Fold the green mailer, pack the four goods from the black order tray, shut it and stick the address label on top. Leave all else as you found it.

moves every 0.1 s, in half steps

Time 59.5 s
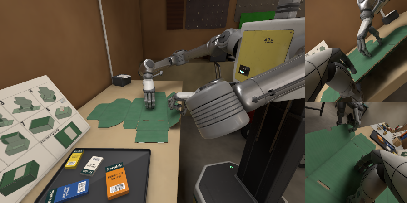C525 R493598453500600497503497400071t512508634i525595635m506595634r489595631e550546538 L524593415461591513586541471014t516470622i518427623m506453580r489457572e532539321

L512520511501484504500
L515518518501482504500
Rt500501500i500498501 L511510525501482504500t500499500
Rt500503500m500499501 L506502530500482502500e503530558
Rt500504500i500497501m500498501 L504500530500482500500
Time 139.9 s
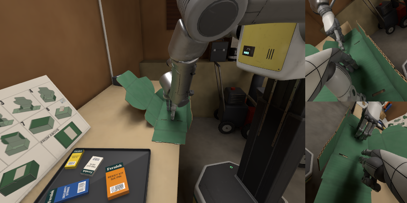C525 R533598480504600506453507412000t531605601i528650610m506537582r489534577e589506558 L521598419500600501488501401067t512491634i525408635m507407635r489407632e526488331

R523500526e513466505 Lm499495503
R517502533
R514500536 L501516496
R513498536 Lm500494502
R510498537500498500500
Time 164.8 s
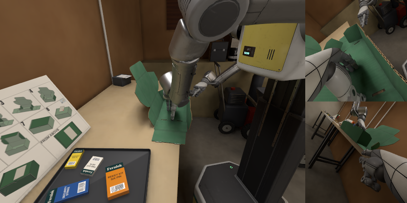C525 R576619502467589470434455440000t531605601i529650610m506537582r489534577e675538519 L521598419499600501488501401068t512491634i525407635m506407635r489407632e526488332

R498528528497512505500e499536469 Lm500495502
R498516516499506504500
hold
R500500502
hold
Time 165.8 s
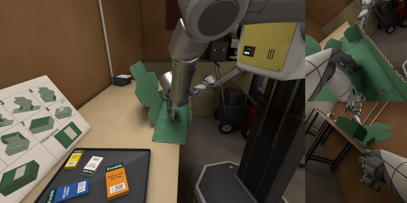C525 R574623506462588470432452445000t531605601i529650610m506537582r489534577e674544516 L521598419499600500488500401068t512491634i525407635m506407635r489407632e526488332

R471498493
R469498491
R471498493500502500500
R471498493 Lm500496502
R477496495500500500500 Lt500499499
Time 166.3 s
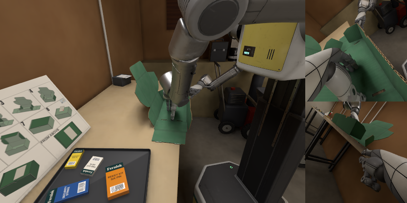C525 R566623504462588470432452445000t531605601i529650610m506537582r489534577e669546519 L521598419499600500488500401068t512491635i525407635m506407635r489407632e526488332

R485496495
R491498496
hold
hold
R502498500
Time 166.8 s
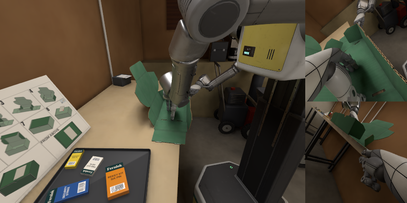C525 R563623503462588470432452445000t531605601i529650610m506537582r489534577e668547520 L521598419499600501488501401068t512491633i525407635m507407635r489407632e526489331

R500492500 Lt500498501m500496503
R500484498
R500478498
R500474500
R498472502i499501499 Lt500497500m500495502
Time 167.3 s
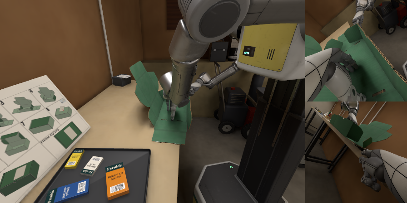C525 R563618504462588470432452445000t531605601i529650610m506537582r489534577e669544521 L521598419499600501488501401068t512491634i525407635m507407636r489407632e526489331

R496470501i499503497
R494470501500498500500i499505494
R494470499500496500500i500505494
R490470498500494500500i501505494
R488470497498494502500 Lm500495501
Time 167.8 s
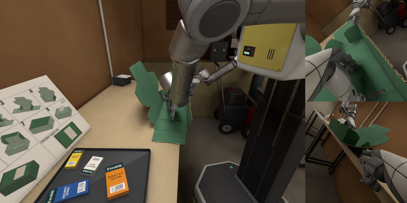C525 R561610504463588470433452443000t531605601i528654607m506537582r489534577e668539526 L521598419499600501488501401068t512491634i525407635m507407636r489407632e526489331

R487470495498492502500i502504494
R484470497500490500500i501503495
R482472498500488500500i501503495
R480476500500484500500
R478478499500482500500i499505494
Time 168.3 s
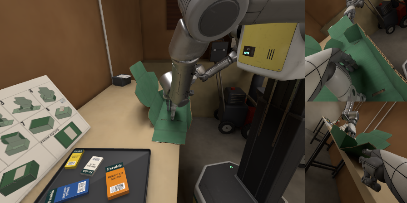C525 R557603503468588465441452435000t531605601i530655605m506537582r489534577e662534534 L521598419499600501488501401068t512491634i525407635m507407635r489407632e526488331

R478478497498482500500i498505494 Lm499496502
R476476497498480500500i498504495e459496530
R474476496500480500500i498500500
R476480497500482500500i500497504
R482484496500484500500i501493508 Lm500496502
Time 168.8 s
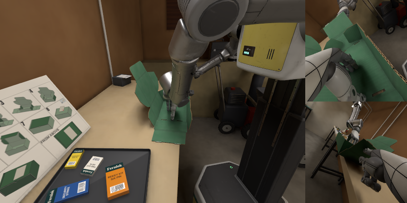C525 R550597502474588459453452426000t531605601i527656604m506537582r489534577e651532542 L521598419499600501488501401068t512491634i525407635m506407635r489407632e526488331

R486488497500488500500i503492509
R490492498500492500500i503492508
Ri503493506
Ri501499501
R500498498i499504495
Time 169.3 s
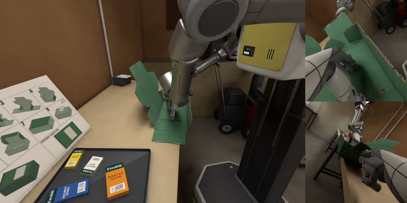C525 R549596502476588458457452424000t531605601i530645615m506537582r489534577e646531545 L521598419499600501488501401068t512491634i525407635m506407635r489407632e526488331

Ri497508492
Ri495509491
Ri495510489
Ri497508491 Lm500497503
Ri501504495
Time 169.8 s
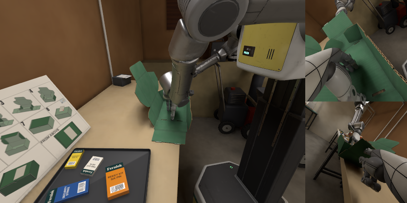C525 R549596502476588458457452424000t531605601i524657602m506537582r489534577e646531545 L521598419499600501488501401068t512491634i525407635m506407635r489407632e526488331

Ri506498503
Ri509490511
R497498497500496502500i510487513 Lm500496502
R491494494498492502500i507488511
R484492490495490503500i501494504
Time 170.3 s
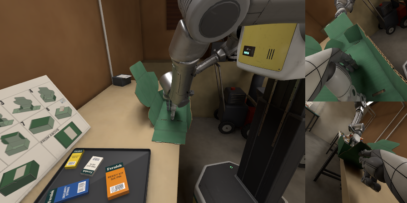C525 R548595501477587457459451423000t531605601i535643617m506537582r489534577e644532545 L521598419499600501488501401068t512491634i525407635m507407636r489407632e526489331

R476490487493486503500i493504496
R475488484493484503500i489507494 Lm500496501
R473488482491484504500i490512489
R474486478489484504500i489512487
R475486476489484504500i494511487 Lt501497500
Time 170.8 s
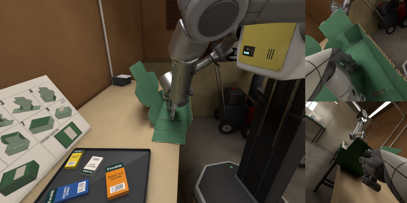C525 R540592496482582445474442423000t531605601i520654606m506537582r489534577e633536547 L521598419499600501488501401068t512491634i525407635m507407635r489407632e526488331

R475488474489486504500i501508490
R476488472489488504500i512502498 Lm499497502
R480488469489488504500i511494507
R481490467489490504500i511491510
R483492467489494504500i510490510
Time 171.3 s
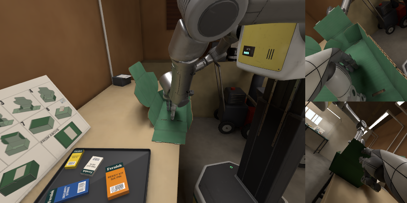C525 R534589488485574435484433427000t531605601i533651609m506537582r489534577e623542547 L521598419499600501488501401068t512491634i525407635m506407635r489407632e526488331

R488492471491496502500i505493507
R493494476494498501500i497494506
R496496481496498501500i488498503 Lm500497502
R497498487i489502499
Ri489507493
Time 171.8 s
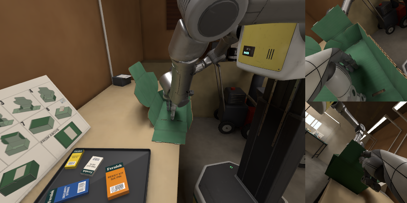C525 R533588483486571431486430430000t531605601i526647614m506537582r489534577e620546545 L521598419499600501488501401068t512491634i525407635m506407635r489407632e526488331

R500498498500500500500i491508491 Lt501496500
Ri495505493
Ri504505494
R500496498i512503496
R501492496i512498502
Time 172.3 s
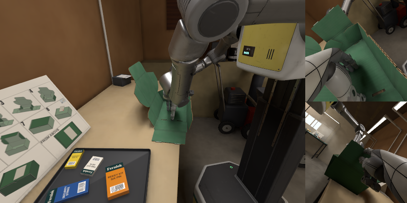C525 R533587482486571431486429431000t531605601i528656604m506537582r489534577e620546545 L521598419499600501488501401068t512491634i525407635m506407635r489407632e526489331

R501486496i511492508
R501480496i508491509
R499476494i503494507 Lt501496501
R500474490i494496505 Lm500498503
R499478485i488500501
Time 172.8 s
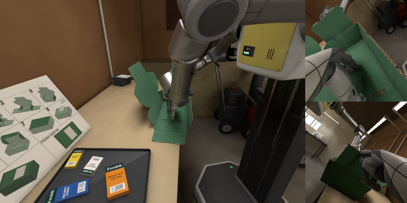C525 R533581481486571431486430430000t531605601i533645615m506537582r489534577e620544546 L521598419499600501488501401068t512491634i525407635m506407635r489407632e526488331

R497486479i489504496
R495492474i489505494 Lm500497502
R494496474i492505494
R493498476i501504495
R495498476i507501499
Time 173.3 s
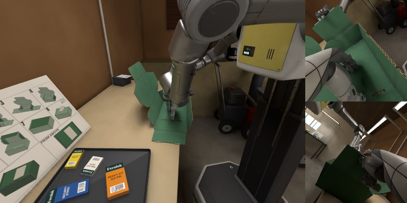C525 R531580475486571431486430430000t531605600i522652608m506537582r489534577e619545546 L521598419499600501488501401068t512491634i525407635m506407636r489407632e526489331

R498500481i508499502 Lt501496500
R499500487
R500500492
Lm500497501
Ri501501499
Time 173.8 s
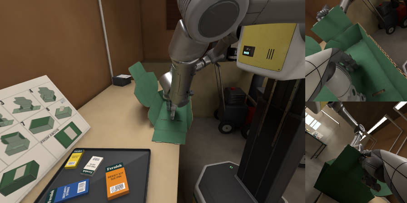C525 R531580472486571431486429430000t531605600i528651610m506537582r489534577e618546545 L521598419499600501488501401068t512491634i525407635m507407635r489407632e526489331

hold
Lt501496500
R500500498
R501504496
R501506496
R498504498
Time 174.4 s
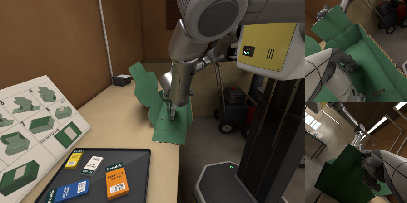C525 R531581472486571431486429431000t531605600i529652609m506537582r489534577e618546545 L521598419499600501488501401068t512491634i525407635m507407635r489407632e526488331

R498504498t500499501 Lm500498502
R500506498i500503496
R500508498i499505494
R500498498i499505494
Ri499504494
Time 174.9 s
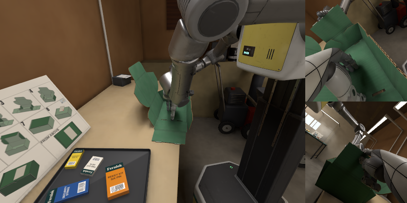C525 R531582472486571431486429431000t530605601i528657603m506537582r489534577e617547545 L521598419499600501488501401068t512491634i525407635m507407635r489407632e526488331

Ri500499500 Lt501496500
Ri500497504
Ri501498503 Lm499498502
hold
Ri501498502
R502500500504500499500i500497503 Lm500499502
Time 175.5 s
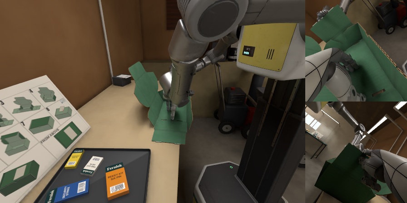C525 R531581472486571431486429430000t530604601i529654607m506537582r489534577e617546545 L521598419499600501488501401068t512491634i525407635m506407635r489407632e526488331

R503502503508502500500i500497503
R502500502511502498500
R502500500513500497500i499497503
R500500498515500497500i499495505
R501500496517500498500i499493507
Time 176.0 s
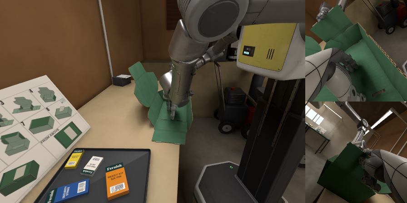C525 R531582473487577437485436425000t530604601i528652608m506537582r489534577e616541548 L521598419499600501488501401068t512491634i525407635m506407635r489407632e526489331

R499500494517500496500i500492508
R499500494517500496500i500490509
R499502494517500496500i500489510
R499502494517500498500i500489510
R499504494517500498500
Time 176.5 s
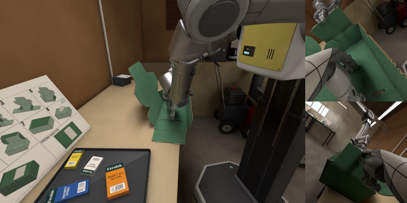C525 R531581472490586450483449416000t530604602i528650610m506537582r489534577e612532553 L521598419499600501488501401068t512491634i525407635m506407635r489407632e526489331

R499504494517500498500i500491508
R501504496513500497500
R501504496509500498500
hold
hold
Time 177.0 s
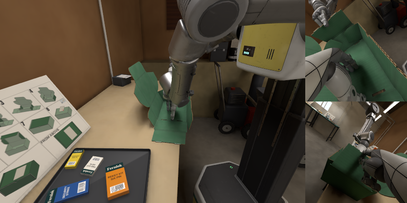C525 R531581472492590457482456412000t530603603i528648612m506537582r489534577e609527555 L521598419499600501488501401068t512491634i525407635m506407635r489407632e526489331

hold
Ri500504496
R500502498504500501500i500507493
R500502498508500500500i500508492
R499500496513500499500 Lt501496501
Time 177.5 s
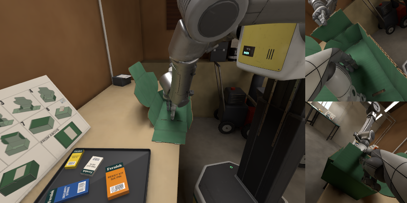C525 R531581472492591460482459411000t530605601i528655605m506537582r489534577e608525556 L521598419499600501488501401068t512491634i525407635m506407635r489407632e526489331

R499496494517500496500i500498502
R499496494520500494500i501495506
R497496493524500495500
R500496492526500495500i501499501
R500496490526500494500i501501499
